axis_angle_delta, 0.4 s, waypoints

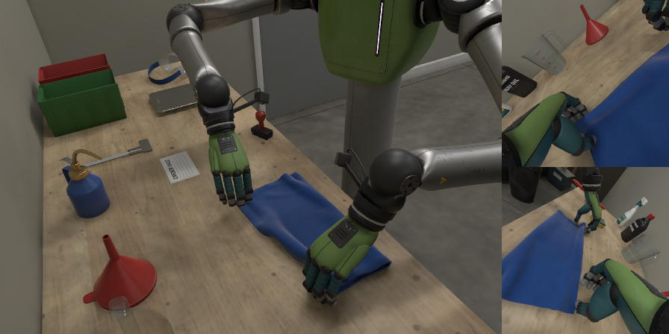R 570 20 948, 0 0 -100, 50 86 0, 29, tips 15 24 124, 21 69 126, 4 69 125, -12 70 121, -27 72 109. L 616 283 919, -6 2 -100, -94 35 6, 36, tips 15 -21 125, 21 -72 126, 4 -72 125, -12 -73 122, -28 -75 109. Camera 987 522 1476, -55 -61 -58, -70 71 -9

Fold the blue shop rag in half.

right gripper: 3.0; thumb: 0.0 0.0 0.0; index: 0.0 0.0 0.0; middle: 0.0 0.0 0.0; ring: 0.0 0.0 0.0; little: 0.0 0.1 0.0
left position: -0.1 0.0 -0.3; rotation: -0.09 -0.98 -0.15 0.1; gripper: 3.9; thumb: 0.0 0.2 -0.1; index: 0.0 -0.2 -0.1; middle: 0.0 -0.2 0.0; ring: 0.0 -0.1 0.0; little: 0.0 -0.2 0.0
